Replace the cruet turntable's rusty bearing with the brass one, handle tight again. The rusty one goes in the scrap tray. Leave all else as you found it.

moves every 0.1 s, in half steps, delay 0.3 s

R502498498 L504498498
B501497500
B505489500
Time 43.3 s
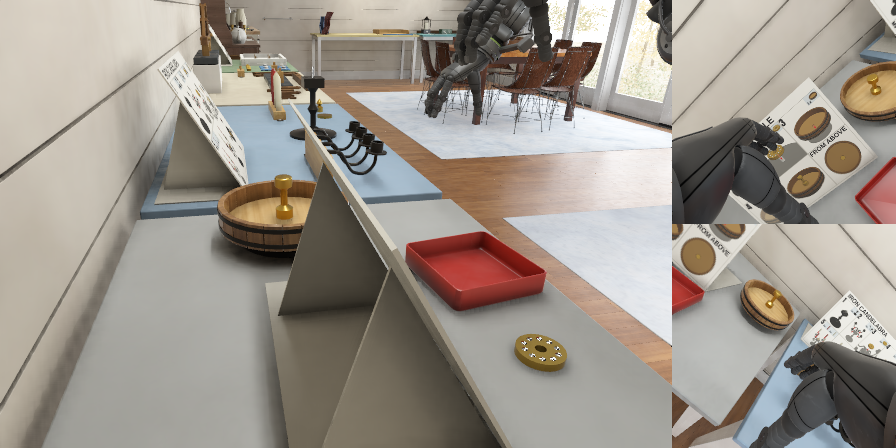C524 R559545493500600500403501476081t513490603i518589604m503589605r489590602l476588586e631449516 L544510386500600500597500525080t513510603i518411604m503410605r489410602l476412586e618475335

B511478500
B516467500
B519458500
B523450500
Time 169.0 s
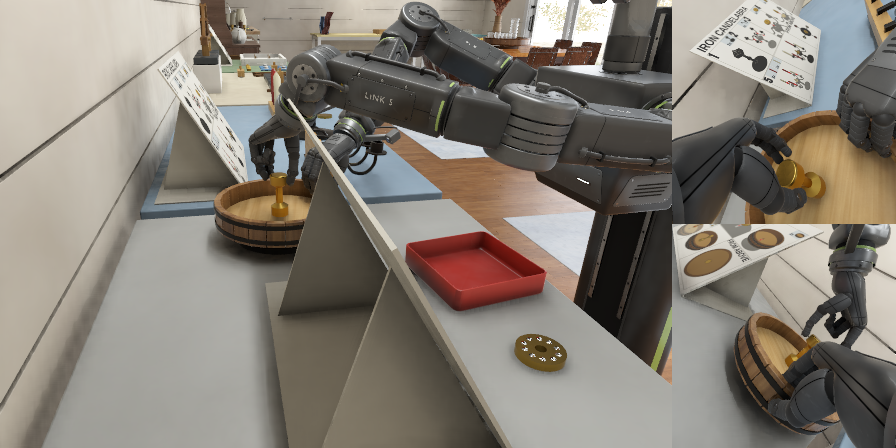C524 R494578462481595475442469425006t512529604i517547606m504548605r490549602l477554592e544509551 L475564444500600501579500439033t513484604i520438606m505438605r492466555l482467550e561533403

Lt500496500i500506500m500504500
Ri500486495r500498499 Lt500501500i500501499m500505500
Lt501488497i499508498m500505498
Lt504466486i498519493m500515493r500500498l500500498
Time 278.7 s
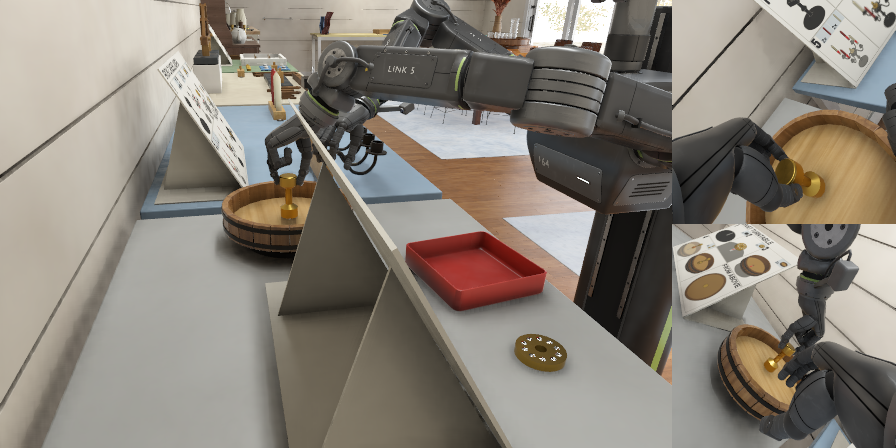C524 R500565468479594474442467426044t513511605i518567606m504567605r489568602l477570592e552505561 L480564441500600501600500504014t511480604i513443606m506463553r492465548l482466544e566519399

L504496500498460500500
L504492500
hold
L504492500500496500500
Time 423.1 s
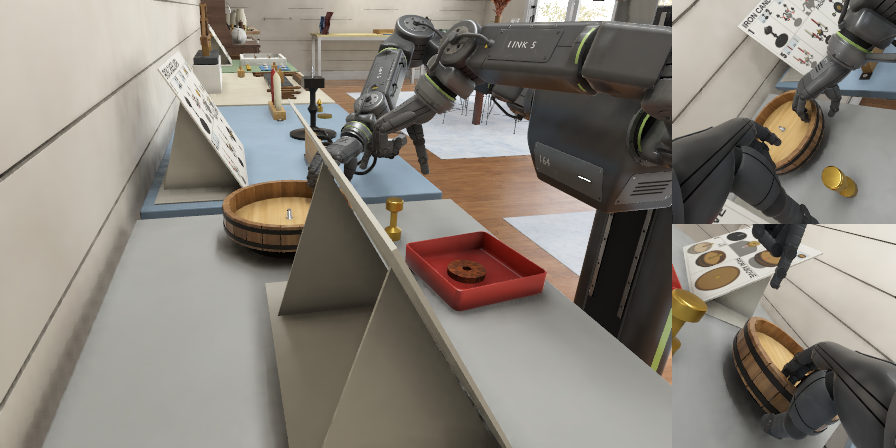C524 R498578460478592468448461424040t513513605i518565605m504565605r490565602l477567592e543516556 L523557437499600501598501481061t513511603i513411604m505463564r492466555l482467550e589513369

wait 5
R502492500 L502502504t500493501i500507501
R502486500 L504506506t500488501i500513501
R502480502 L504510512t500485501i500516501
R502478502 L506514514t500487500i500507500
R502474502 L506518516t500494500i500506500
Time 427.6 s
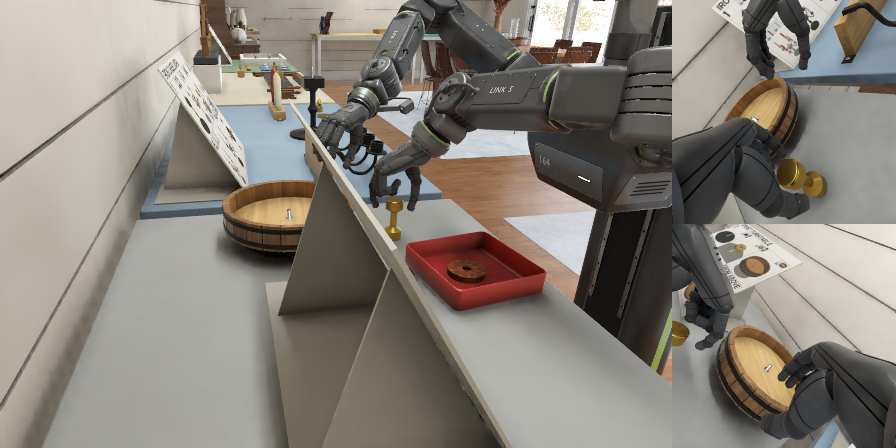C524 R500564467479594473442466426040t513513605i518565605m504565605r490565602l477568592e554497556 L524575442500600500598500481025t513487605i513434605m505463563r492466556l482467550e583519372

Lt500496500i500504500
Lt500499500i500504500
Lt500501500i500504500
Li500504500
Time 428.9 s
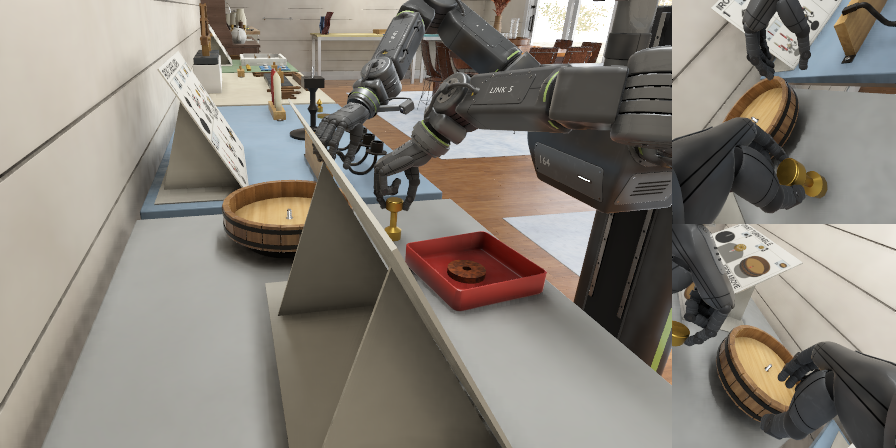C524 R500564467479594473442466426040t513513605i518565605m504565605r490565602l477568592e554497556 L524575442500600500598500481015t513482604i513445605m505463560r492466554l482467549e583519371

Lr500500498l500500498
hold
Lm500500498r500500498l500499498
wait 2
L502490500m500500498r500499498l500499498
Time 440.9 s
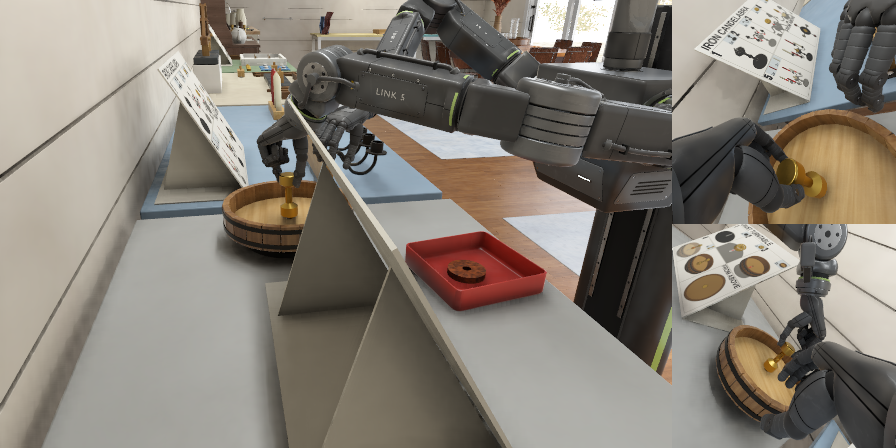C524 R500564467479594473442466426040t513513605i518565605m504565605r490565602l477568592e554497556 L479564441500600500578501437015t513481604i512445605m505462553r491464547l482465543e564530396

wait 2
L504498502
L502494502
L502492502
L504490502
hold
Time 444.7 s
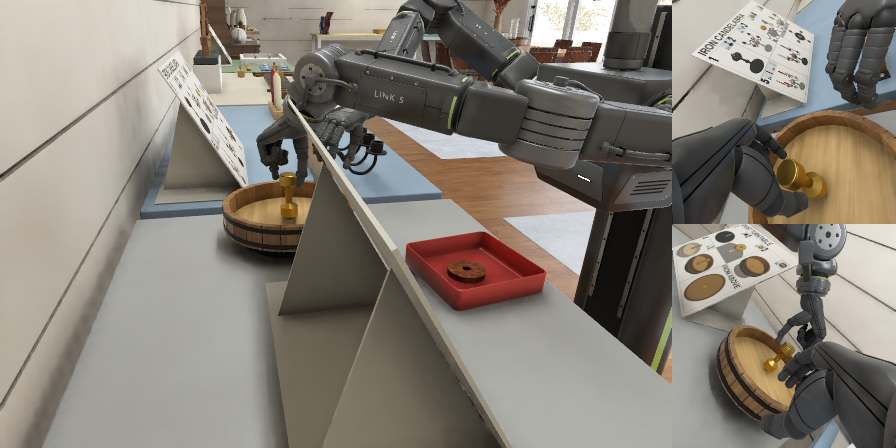C524 R500564468479594473442466426040t513513605i518565605m504565605r490565602l477568592e554497556 L479564441500600501577501436029t512489605i512432605m505463559r491465551l482467547e564530396

L504502496500498500500m500500501r500500502l500500503
L504500496500486500500
L504500498500472500500
L504498500500454500500
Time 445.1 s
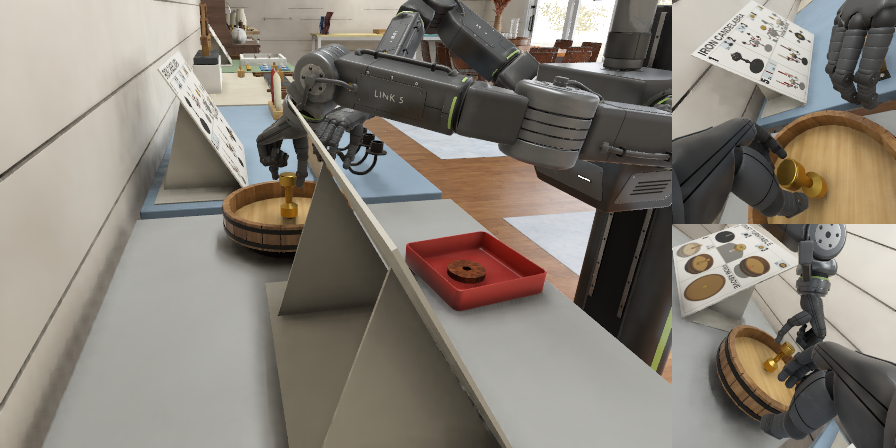C524 R500564468479594473442466426040t513513605i518565605m504565605r490565602l477568592e554497556 L479564441500600501577501436029t512489605i512432605m505464562r492467554l482467548e564530396

L504498500500440500500
L504498500500426500500
L504498500500418500500e504458516
L502498500500414502500
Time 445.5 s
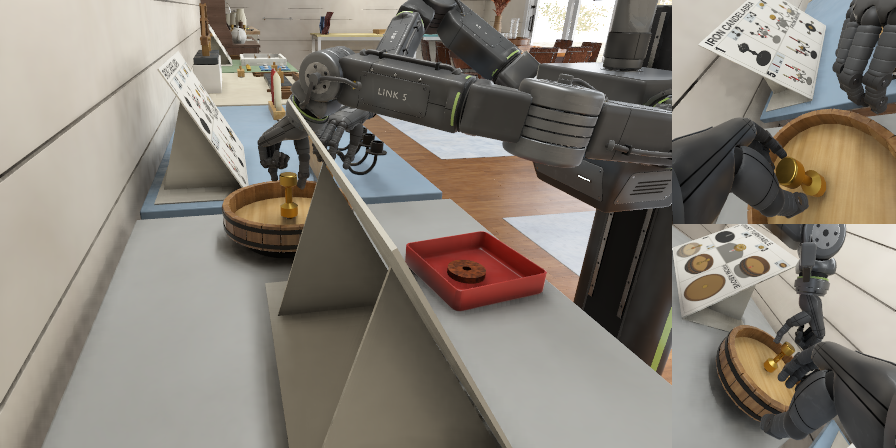C524 R500564468479594473442466426040t513513605i518565605m504565605r490565602l477568592e554497556 L480564441500600501586501450029t512489605i512432605m505464562r492467555l482467550e565528394

L502496500500412502500
L502496500500414502500
L502496500500420500500
L502496502500430500500
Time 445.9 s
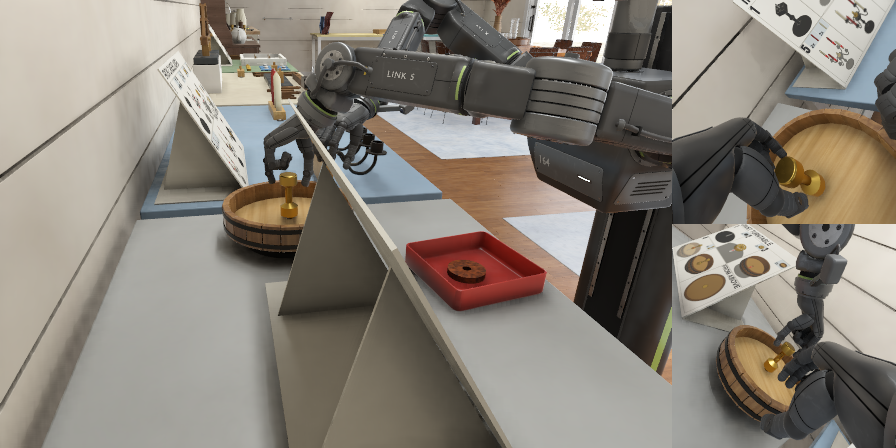C524 R500565468479594473442466426040t513513605i518565605m504565605r490565602l477568592e554497556 L480564441500600501600500493029t512489605i512432605m505464562r492467555l482467550e566521397

L502498502500442500500e486490552
L504498500498462500500
hold
hold
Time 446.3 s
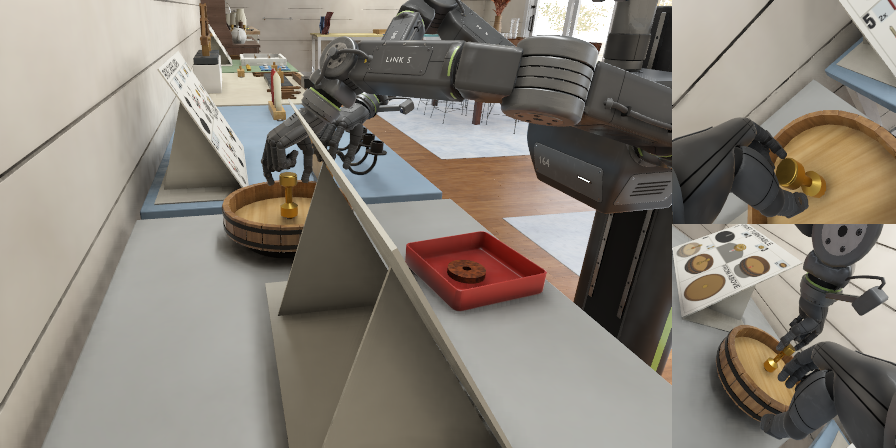C524 R500564468479594473442466426040t513513605i518565605m504565605r490565602l477568592e554497556 L479564441499600501593500536029t512489605i512432605m505464562r492467555l482467550e564519405

hold
hold
hold
Lt500495500i500505500
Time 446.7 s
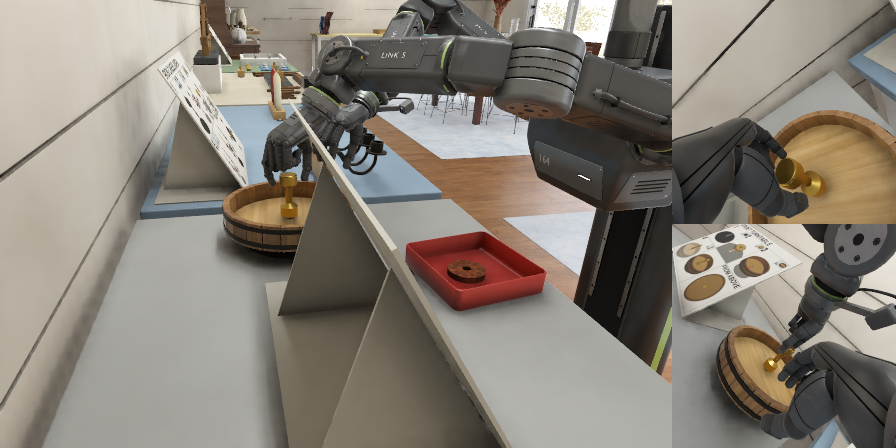C524 R500564468479594473442466426040t513513605i518565605m504565605r490565602l477568592e554497556 L480564441499600500588501547029t512489605i512432605m505464562r492467555l482467550e563518408

hold
Lt500495500i500505500
Lt500495500i500506500
Lt500496500i500506500
Lt500496500i500506500
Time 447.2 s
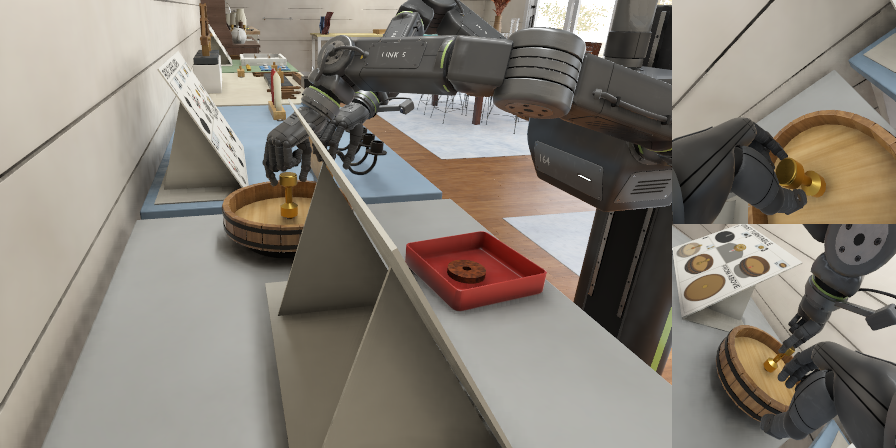C524 R500564468479594473442466426040t513513605i518565605m504565605r490565602l477568592e554497556 L480564441499600500588501547022t512485605i512437606m505464562r492467555l482467550e563518408

Lt500495500i500502500
Lt500495500
L502498500500506500500t500494499i501509498
L502500500500520500500t501488497i502516496m500500498r500500498l501500498
L502500500500536500500t502483494i504521493m500500497
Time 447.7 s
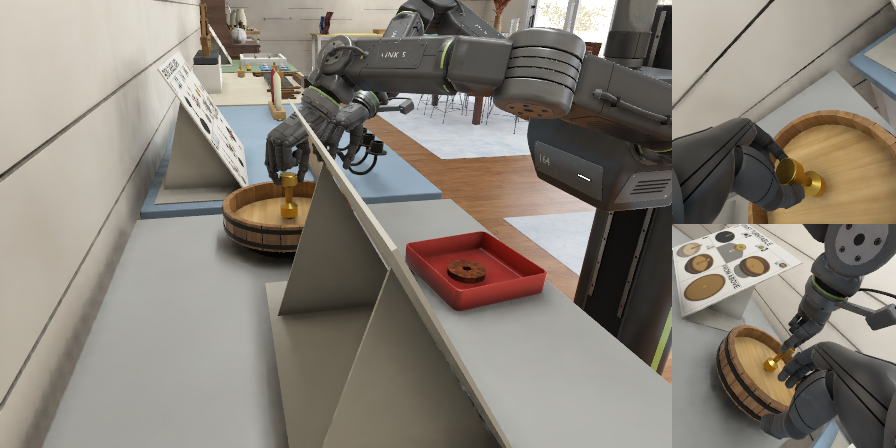C524 R500564468479594473442466426040t513513605i518565605m504565605r490565602l477568592e554497556 L480564441499600500588501547016t512480605i512441606m505464562r492467555l482467550e563518408

L504500498500554500500r500500497
L504498500502568500500t501481494i503521493m500500497l500500498
L504498500502580502500t501484496i501518495r500500498
L504498500502586502500t501486497i501516496m500500497r500500498l500500498e510528454
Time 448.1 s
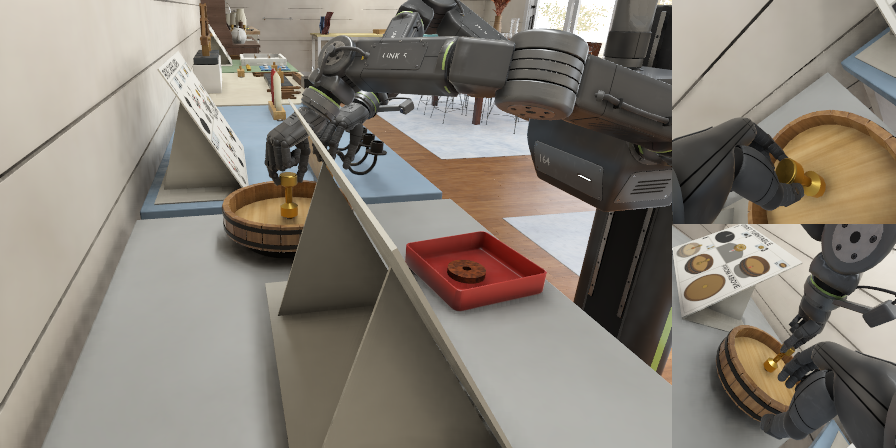C524 R500564468479594473442466426040t513513605i518565605m504565605r490565602l477568592e554497556 L479564441500600500593501536014t513480604i514443605m505464560r492467553l483467548e564518404

L502498500500590502500t501484496i502518495r500500498l500500498
L502498498500588500500t502482495i503520493m500500497r500500498
L502498498500584500500i504521493r500500498l500499498
L502500498502576500500t501481495m500500498r500499498
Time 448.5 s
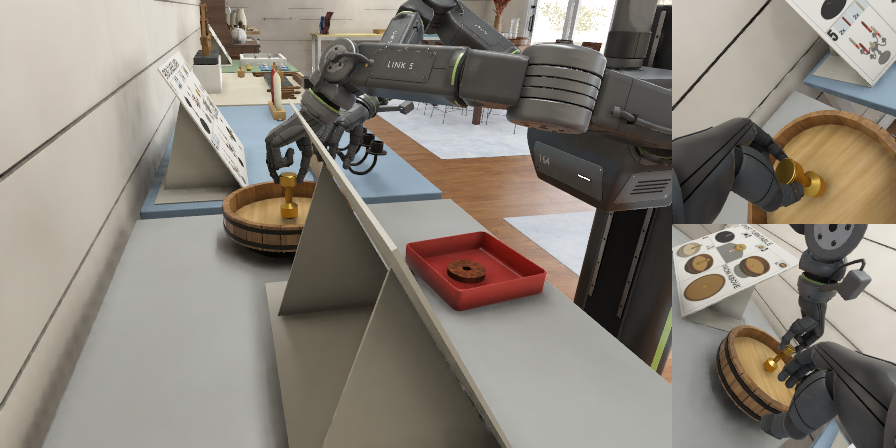C524 R500565468479594473442466426040t513513605i518565605m504565605r490565602l477568592e554497556 L480564441500600500599500486014t513479604i512443606m506463556r492467551l482467546e566522396

L502498500502564502500m500499498
L502498500502548502500
L504498500500530502500
Lt500486497i501514496r499499499l500499499
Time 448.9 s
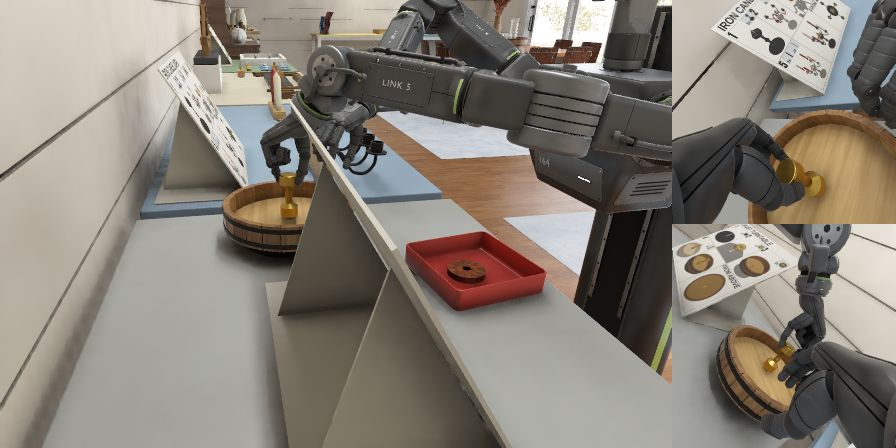C524 R500565468479594473442466426040t513513605i518565605m504565605r490565602l477568592e554497556 L480564441500600500586500448014t514480605i514443606m506463554r492466548l482466544e565529395

Lt500491498i500510498
Lt500490498
Lr500499500
Lt500492498i501508498
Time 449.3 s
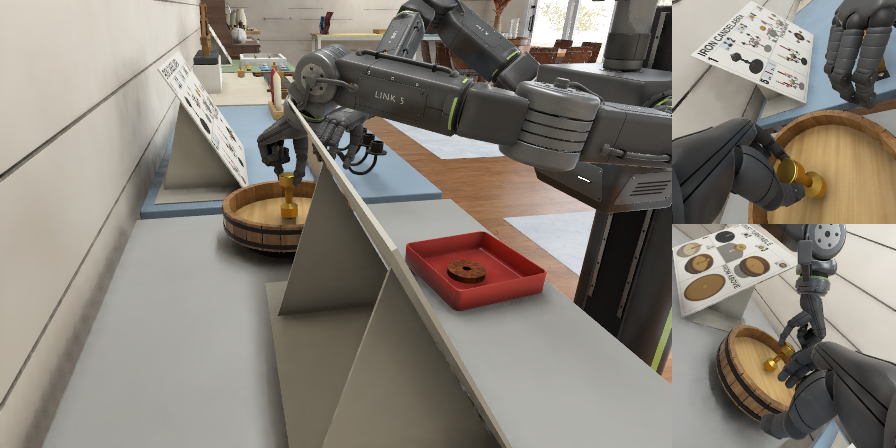C524 R500564468479594473442466426040t513513605i518565605m504565605r490565602l477568592e554497556 L480564441499600501575501434015t513481605i513443606m506462553r492465547l482465543e564531396

Lt500497499i500503499
Lt500501500i500499500r500501500
L502498500t500501500
Lt500502500i500498500
Lt500502500i500498500
Lt500505500i500494500m500500501r500500501l500500501
Lt500508500i501491500m500501505r500501503l500501503
Lt499505500i500493499m500501506l500501502
Lt500502500i500497499m500501506r500500505l500502504
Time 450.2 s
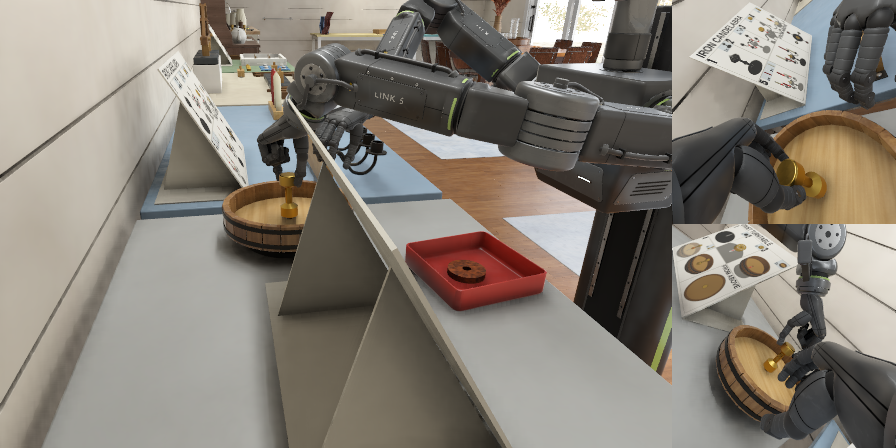C524 R500564468479594473442466426040t513513605i518565605m504565605r490565602l477568592e554497556 L480564441499600501575501434020t513484605i512440606m506463553r492465547l482465543e564531396

Lm500500504r500500504l500500503
Lm500500503
L504498498500498500500r500500503l501500503
L504498498500486500500r500500502l501501502
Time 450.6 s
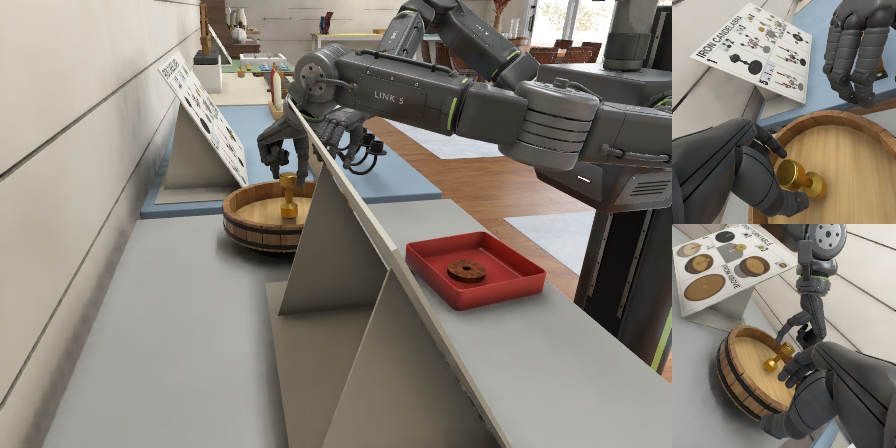C524 R500564468479594473442466426040t513513605i518565605m504565605r490565602l477568592e554497556 L480564441499600501575501434028t513489605i513432605m506464560r492466552l482467547e564531396

L504498498500472500500
L504498498500454500500e510474488
L504498500500438500500
L504498500502426500500m500500501
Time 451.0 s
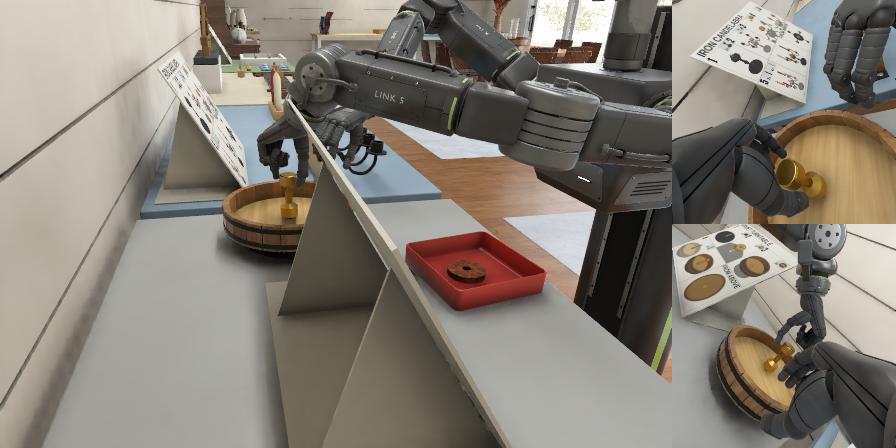C524 R500564468479594473442466426040t513513605i518565605m504565605r490565602l477568592e554497556 L480564441500600500579501439028t513489605i513432605m506464562r492466555l482467550e564530395

L502498500500418500500
L502498500500412502500
L502498500500410502500e494462544
L502498500500412502500
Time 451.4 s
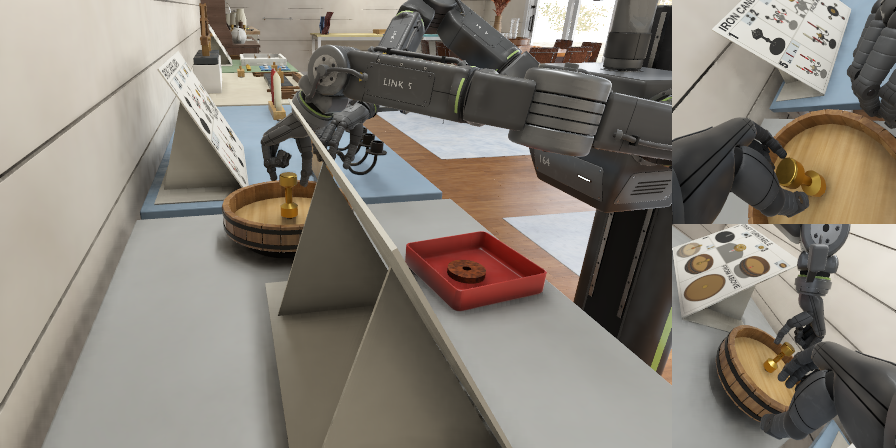C524 R500564468479594473442466426040t513513605i518565605m504565605r490565602l477568592e554497556 L480564441500600500596500473028t513489605i513432605m506464562r492466555l482467550e566524394

L502496500500418500500
L502496500500430500500
L502496498500442500500
L502498498500462502500
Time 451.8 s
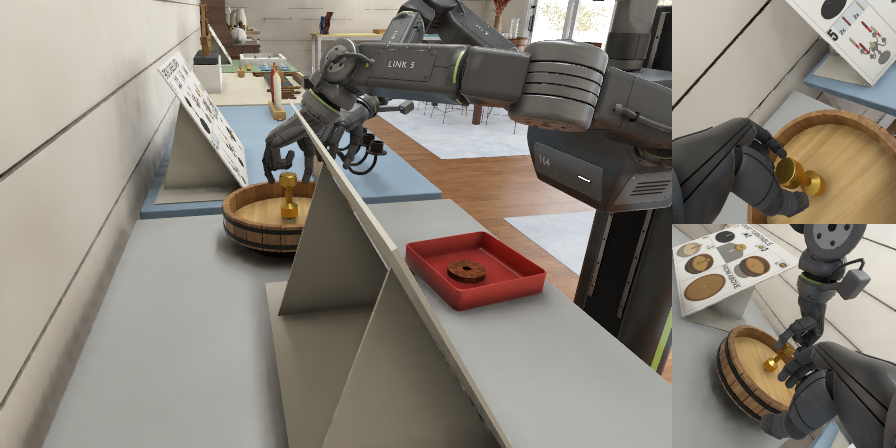C524 R500565468479594473442466426040t513513605i518565605m504565605r490565602l477568592e554497556 L480564441499600500599501517028t513489605i513432605m506464563r492466555l482467550e565518401

hold
hold
hold
hold
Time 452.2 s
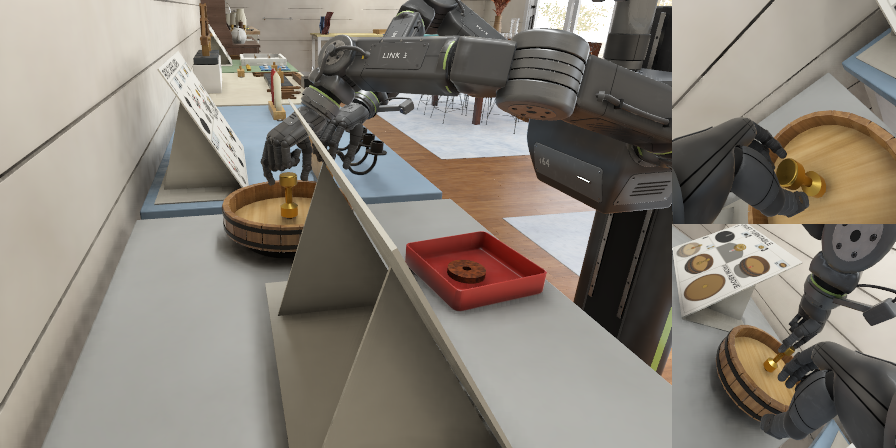C524 R500565468479594473442466426040t513513605i518565605m504565605r490565602l477568592e554497556 L479564441499600501589501546028t513489605i513432605m506464563r492466555l482467550e564518407

Lt500498500i500502500
Lt500495500i500505500
hold
Lt500495500i500505500
Lt500496500i500505500
Lt500495500
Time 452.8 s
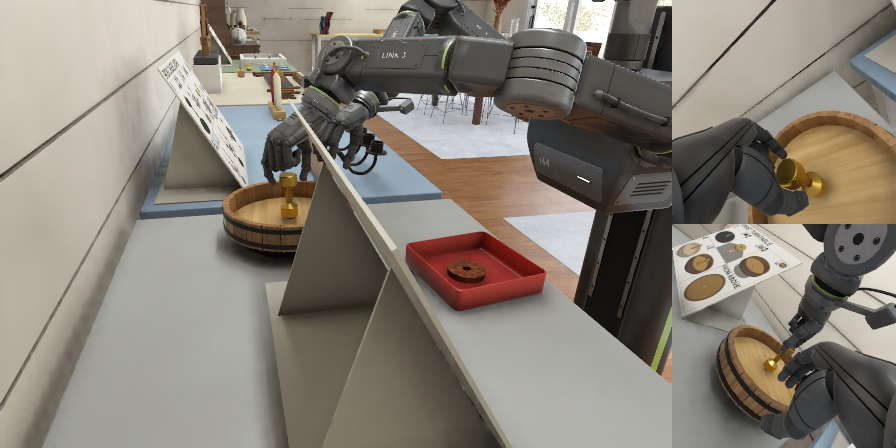C524 R500564468479594473442466426040t513513605i518565605m504565605r490565602l477568592e554497556 L479564441499600500588501547024t513486605i513435605m506464563r492466555l482467550e564518407

Lt499496500i500504500
Lt499498500i500504500
Li500501500
L502498500500512500500t501492498i501506498m500500499r500500499
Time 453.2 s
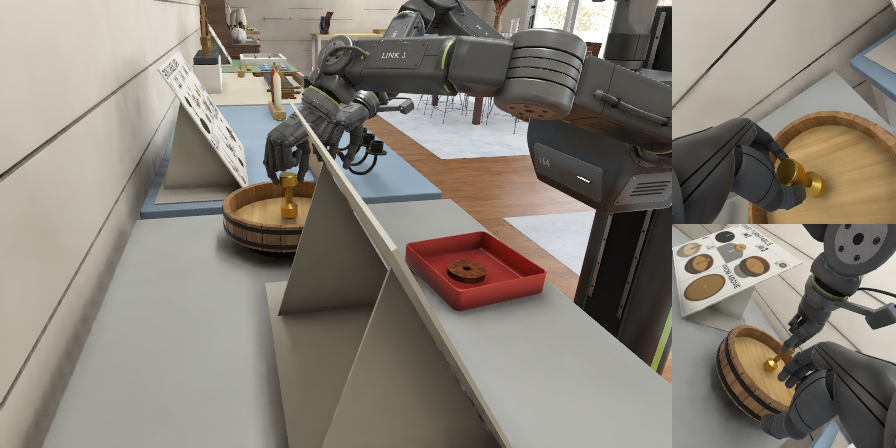C524 R500564468479594473442466426040t513513605i518565605m504565605r490565602l477568592e554497556 L479564441499600500588501547016t513481605i513441605m506464563r492466555l482467550e564518407

L504498500500528500500t501485496i502512497m500500497r500500498l500500498
L504498498500546500500t501481494i502517495r500500497e508502464
L502498498500562500500t501482495m500500497
L502498498500574500500i502517495m500500497r500500498l501500498
L502500498500584500500r500500498
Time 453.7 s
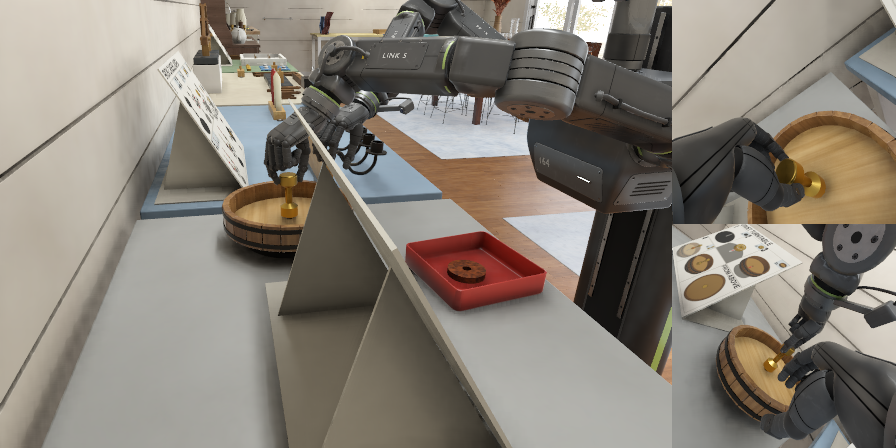C524 R500564468479594473442466426040t513513605i518565605m504565605r490565602l477568592e554497556 L480564441499600500593501536013t513479604i513442605m506464560r492466554l482467548e564518404

L502500498500588500500m500500497r500500498l500500498
L502500498500590502500
L502500498502586502500m500500497r500500498l500500498e498540482
L502500498502582502500
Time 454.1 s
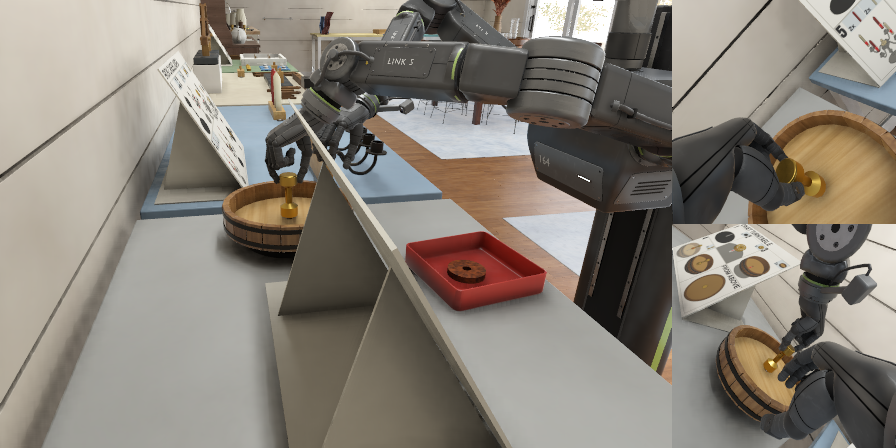C524 R500564468479594473442466426040t513513605i518565605m504565605r490565602l477568592e554497556 L480564441500600500600500499013t514479604i512442605m506464557r492466551l483467547e566521397

L502498498502570502500
L502498498502558502500t499482495m500499499r500499498l500499499
L502498498502538500500
hold
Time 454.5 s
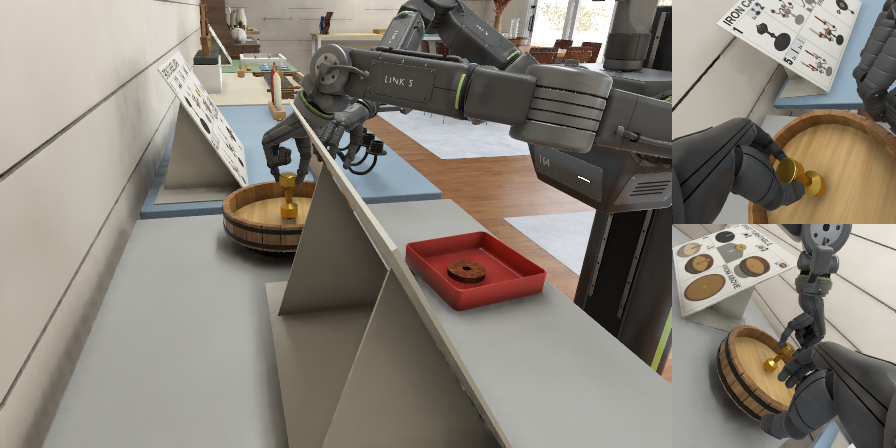C524 R500565468479594473442466426040t513513605i518565605m504565605r490565602l477568592e554497556 L480564441500600500588500453013t514479604i512443605m506464554r492467549l482467545e565528394

L502498500500508500500
hold
Li503517495m500499499r499499499l500499499
hold
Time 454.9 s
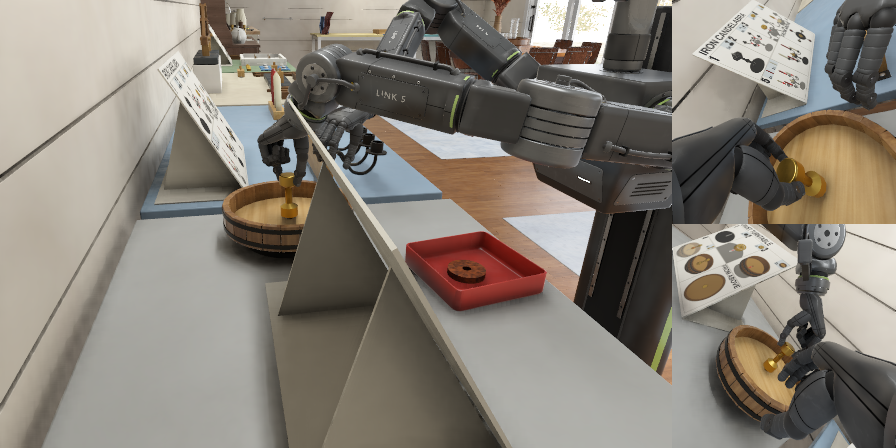C524 R500564468479594473442466426040t513513605i518565605m504565605r490565602l477568592e554497556 L480564441500600501576501435014t514479604i512443605m506463553r492466548l482466544e564530396

Lt499490498i502510498
Lt500499500i500501500m500501501r501501501l500501501
Lt500501500i499499500
Lt500501500i499498500
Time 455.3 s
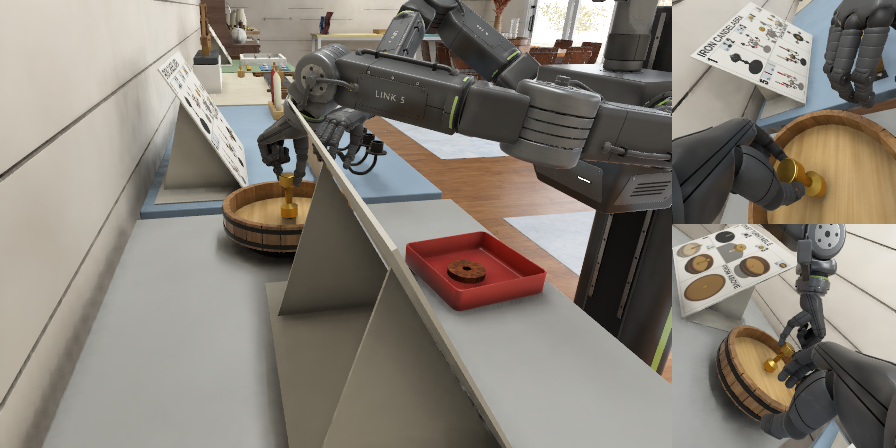C524 R500564468479594473442466426040t513513605i518565605m504565605r490565602l477568592e554497556 L480564441499600501576501435016t514481605i513442605m506462553r492466548l482466543e564530396

Lt500501500i500498500
Lt500502500i500498500
Lt499508500i500492500m500500503r500500502l500500501
Li500493500m500500505r499500503l501502502
Lt499505500m500501506r499501503l501501504
Lm500500505r500500504
hold
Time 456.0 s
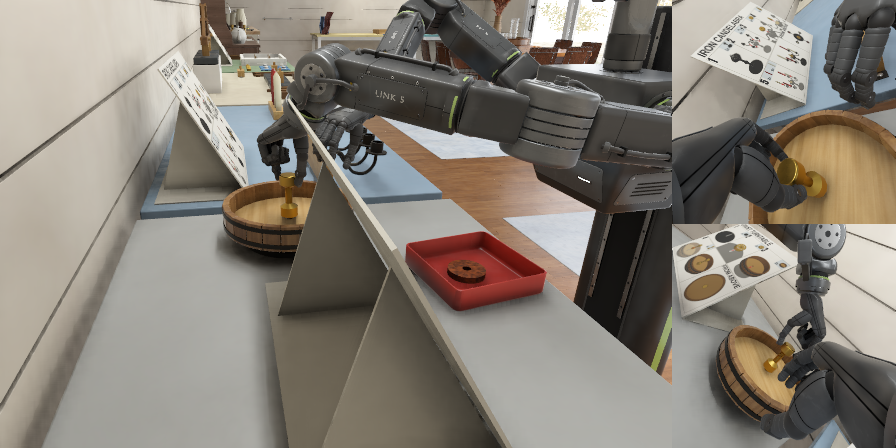C524 R500564468479594473442466426040t513513605i518565605m504565605r490565602l477568592e554497556 L480564441499600501576501435026t514488605i512434605m506463556r492466550l482467545e564530396

Lm500500502r500499503l500500502
Lt499500500r500500502
hold
L502500500500494500500l500500501
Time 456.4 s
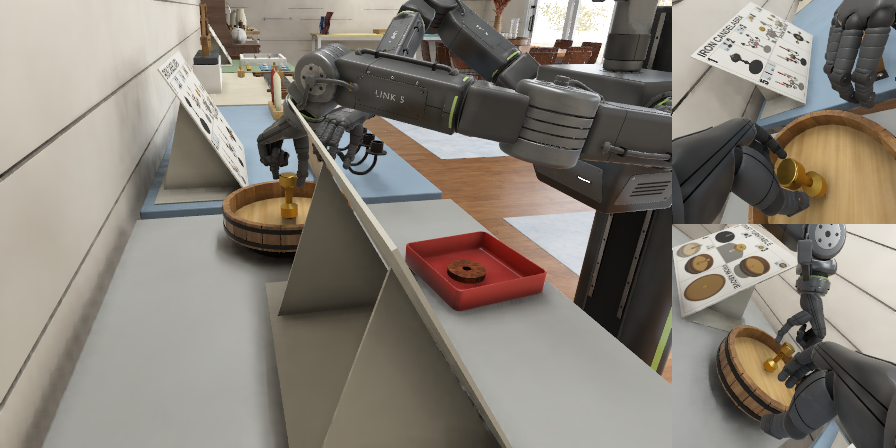C524 R500564468479594473442466426040t513513605i518565605m504565605r490565602l477568592e554497556 L480564441499600501576501435029t513489605i512433605m506463561r492466554l482467548e564530396

L504500500500480500500
L504500498500462500500
L504498498500446500500
L504498498500432500500e508462496
L504498500500422500500
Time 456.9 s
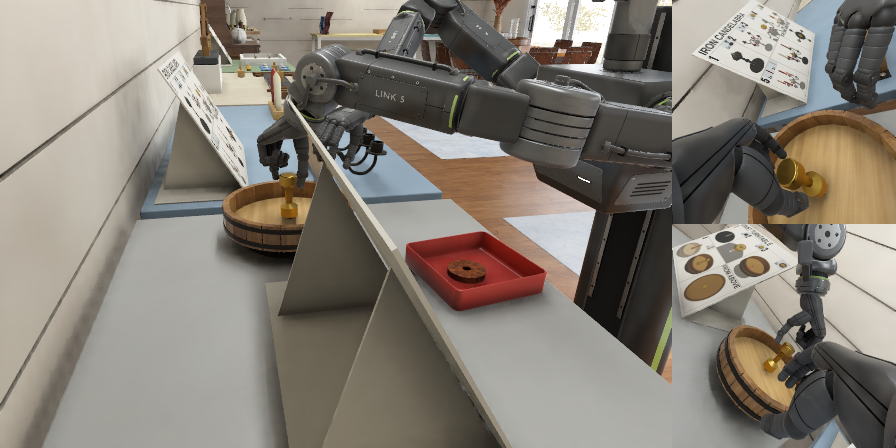C524 R500565468479594473442466426040t513513605i518565605m504565605r490565602l477568592e554497556 L480564441499600501580501439028t512489605i512433605m506464562r492466555l482467550e565529395

L504498502500414500500
L502498502500412500500
L502496500500412502500
L502496500500416502500e490472556
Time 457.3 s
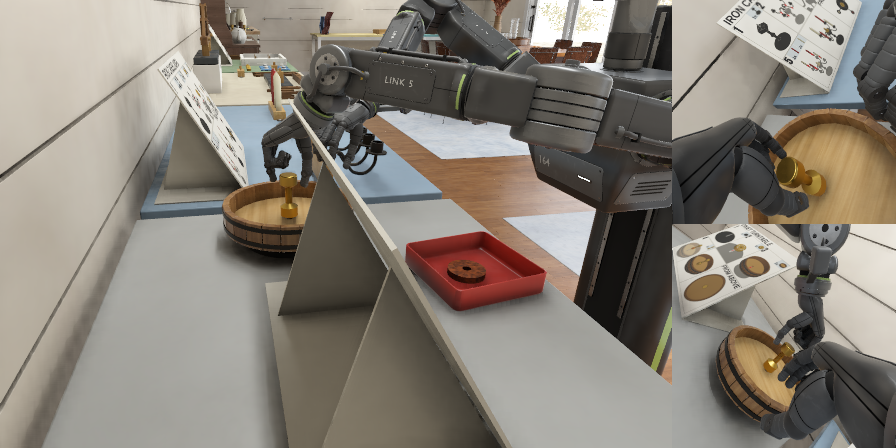C524 R500564467479594473442466426040t513513605i518565605m504565605r490565602l477568592e554497556 L480564441500600500596500474028t512489605i512433605m506464562r492466555l482467550e566523395

L502498498500424502500
L504498500500436502500
L504496500500452502500
L504498500500472500500
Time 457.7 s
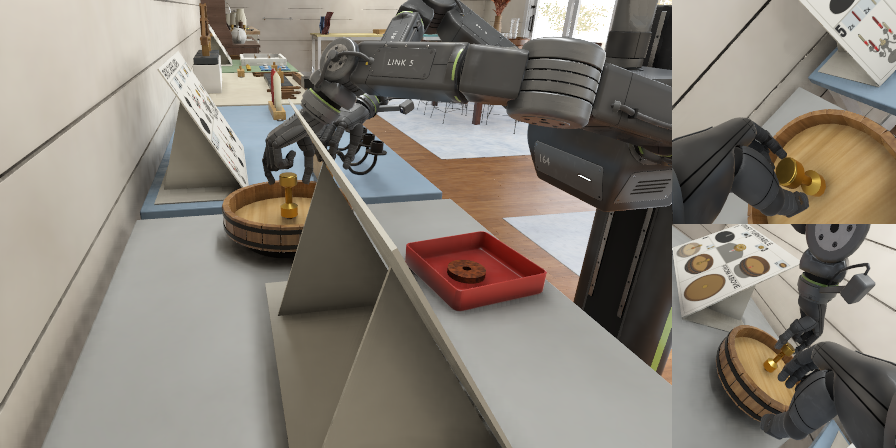C524 R500565468479594473442466426040t513513605i518565605m504565605r490565602l477568592e554497556 L480564441500600501596500527028t512489605i512433605m506464562r492466555l482467550e565518402

hold
hold
L502498498500498500500
hold
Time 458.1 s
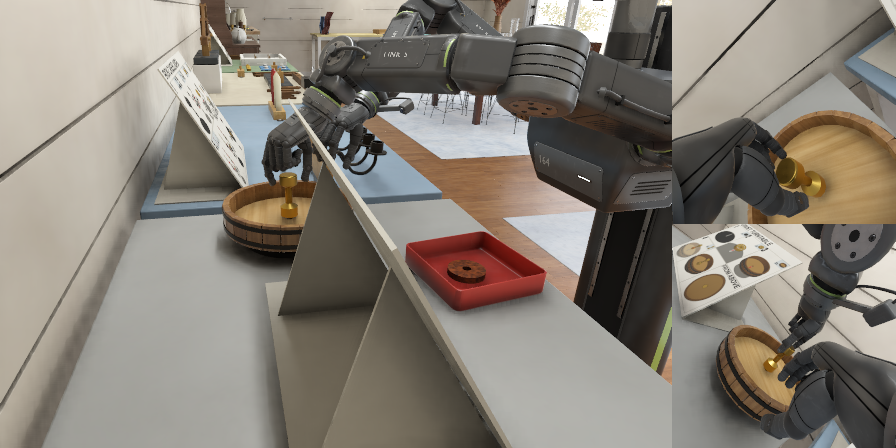C524 R500564468479594473442466426040t513513605i518565605m504565605r490565602l477568592e554497556 L480564441499600501589501546028t512489605i512433605m506464562r492466555l482467550e564517407

hold
Lt500498500i500502500
Lt500495500i500505500
hold
Lt500495500i500505500
Lt500495500i500505500
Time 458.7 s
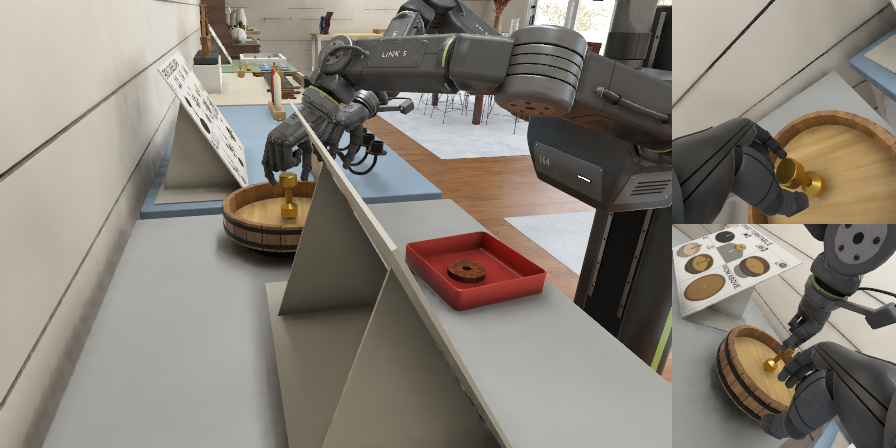C524 R500564468479594473442466426040t513513605i518565605m504565605r490565602l477568592e554497556 L480564441499600500588501547026t513488605i512435605m506464562r492466555l482467550e564517408

Lt500495500i500505500
Lt500494500i500505500
Lt500494500i500501500
Lt500496499i501504499
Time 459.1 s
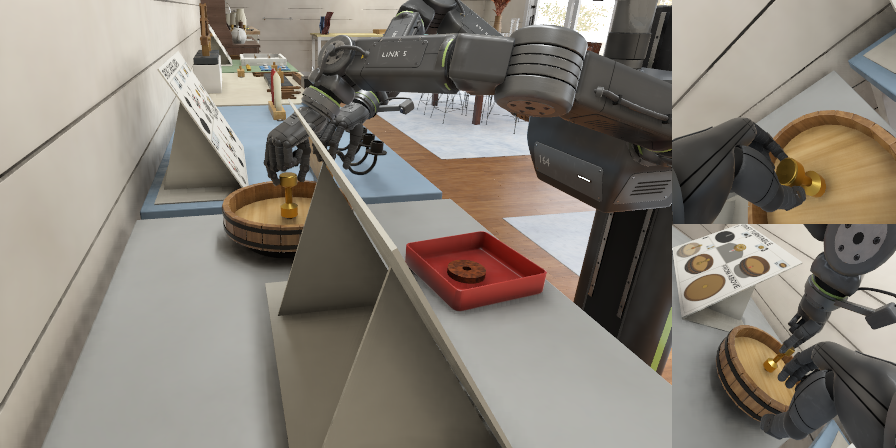C524 R500564468479594473442466426040t513513605i518565605m504565605r490565602l477568592e554497556 L480564441499600500588501547017t513482605i512440605m506464562r492466555l482467550e564517408

Lt501490497i502511497m500500499r500500499l500500499
Lt502484495i503518495m500500497r500500497l500500498
Lt502482494i503519494l501500498
L504498500500502500500m500500497l501500498
L502498500500514500500t501482495m500500497r500500498l501500498
L502498500500528500500r500500498l500500498
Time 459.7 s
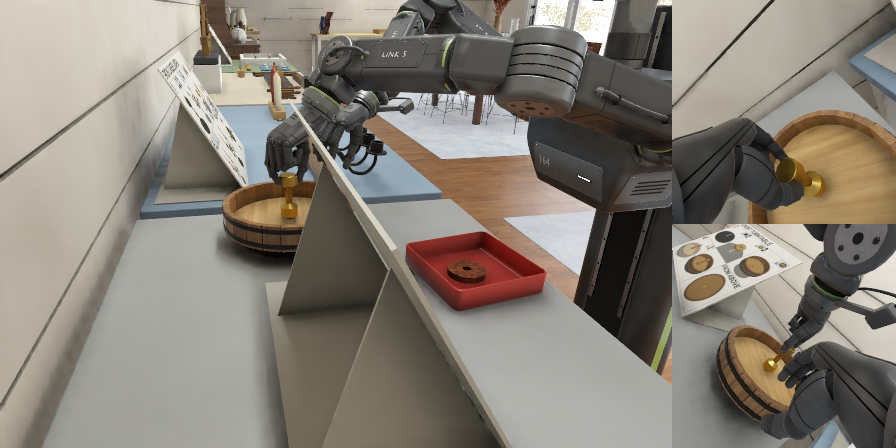C524 R500564468479594473442466426040t513513605i518565605m504565605r490565602l477568592e554497556 L480564441499600500588501547013t513479604i513442605m506464559r492466553l482467548e564517408

L502498500500546500500m500500497r500500498l500500498
L502498500500562500500e510510456
L502498500500574500500m500500498r500500498l500500498
L502498500500584502500
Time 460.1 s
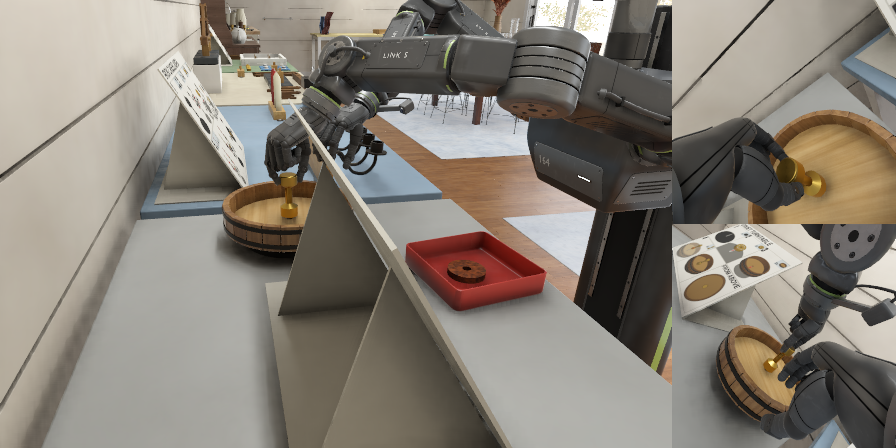C524 R500564468479594473442466426040t513513605i518565605m504565605r490565602l477568592e554497556 L480564441499600500593500536013t513479604i513442605m506464556r492466551l483467546e564517405

L502498500502588502500t502482495m500499498r499499498l500499499
L502498500502590502500
L502498500500586502500
L502498498500580502500
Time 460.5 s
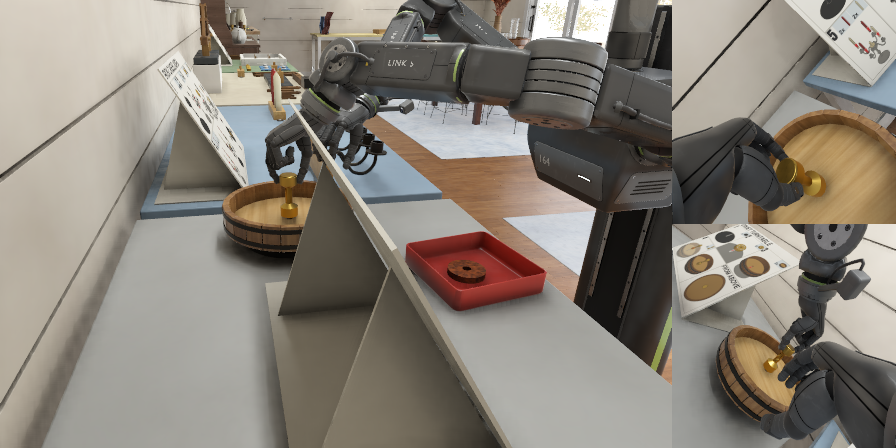C524 R500564467479594473442466426040t513513605i518565605m504565605r490565602l477568592e554497556 L480564441500600500600500492013t512479604i513442605m506463554r492466549l482467544e566521396

L502498500500570502500r500499499l500499499
L502498500500558500500
L502498500500538500500
hold
